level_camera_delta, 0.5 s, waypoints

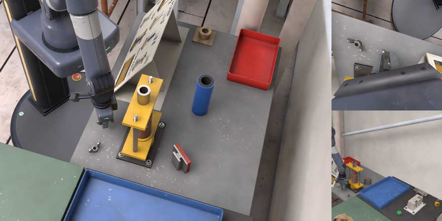R -125 1298 809, 0 100 0, -29 -1 96, 20. Base. Camera 2080, 5 83 55, 100 -6 0

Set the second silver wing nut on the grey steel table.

R500528500500505500481
